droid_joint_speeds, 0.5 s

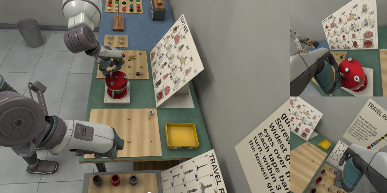R joints 97 82 -104 123 50 -52 56, 572 -405 228, 1 0 -100, 100 -1 1, 10, tips 24 37 133, 26 79 135, 9 55 92. L joints 86 26 -105 110 44 -100 133, 587 33 107, 0 0 -100, -73 -68 0, 1, tips 24 -42 133, 27 -72 135, 9 -55 83. Torso joints 559. Base. Camera 643 -603 728, 11 62 -78, 99 -7 8

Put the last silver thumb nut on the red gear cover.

[0.00, 0.00, 0.00, 0.00, 0.00, 0.00, 0.00, 0.91, 0.000, 0.000, 0.000, 0.000, 0.000, 0.000, 0.000, 0.000, 0.000, 0.21, 0.24, -0.27, 0.20, -0.34, 0.83, -0.89, 1.00, 0.001, -0.008, -0.002, 0.002, 0.004, -0.003, 0.000, -0.003, -0.007, -0.001, 0.000, 0.000, 0.000]
